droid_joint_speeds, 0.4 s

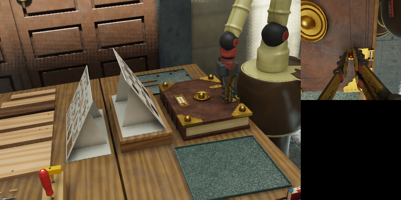R joints -15 -9 40 118 0 31 -63, 388 94 971, 0 0 -100, -98 21 0, 12. Torso joints 259. Base. Camera 1263 1250 1720, -34 -82 -46, -91 42 -7

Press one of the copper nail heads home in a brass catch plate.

[0.01, -0.01, -0.02, 0.00, 0.00, 0.04, -0.01, 1.00, 0.000, 0.000, 0.000, 0.000]
